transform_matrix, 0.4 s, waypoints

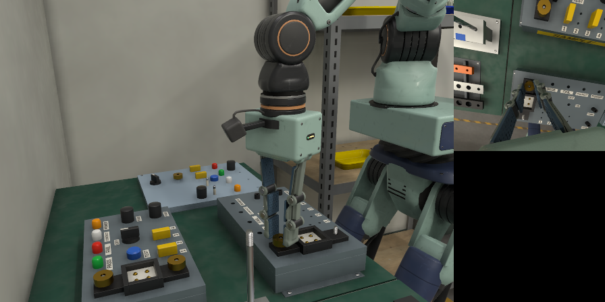R 468 231 71, 1 0 -100, 42 -91 0, 24. Base. Camera 713 704 348, -31 -91 -28, -94 33 -3
matrix: 0.908 0.418 0.006 0.468 0.418 -0.908 -0.002 0.231 0.005 0.005 -1.000 0.071; gripper: 0.024
base: 0.000 0.000 0.000

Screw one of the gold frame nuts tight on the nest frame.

matrix: 0.893 0.449 0.006 0.468 0.449 -0.893 -0.002 0.231 0.004 0.004 -1.000 0.070; gripper: 0.039
